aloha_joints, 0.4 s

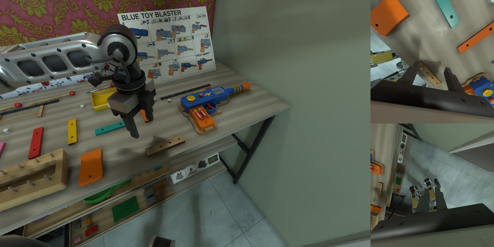R joints -6 132 34 111 -42 94 -126, 322 -269 287, 0 0 -100, -26 -97 0, 15. L joints 87 53 -82 118 -89 96 -37, 387 198 77, 1 0 -100, 98 -20 1, 62. Torso joints 306. Base. Head 12 45. Camera 120 17 381, 69 15 -71, 21 -98 0
[1.527, 0.923, -1.426, 2.053, -1.549, 1.680, -0.648, 0.57, -0.110, 2.299, 0.598, 1.942, -0.742, 1.636, -2.207, 0.14, 0.306, 0.000, 0.000, 0.000, 0.211, 0.785]

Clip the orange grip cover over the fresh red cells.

[1.501, 1.134, -1.402, 2.207, -1.533, 1.670, -0.985, 0.57, -0.110, 2.300, 0.599, 1.943, -0.742, 1.636, -2.206, 0.14, 0.306, 0.000, 0.000, 0.000, 0.211, 0.785]
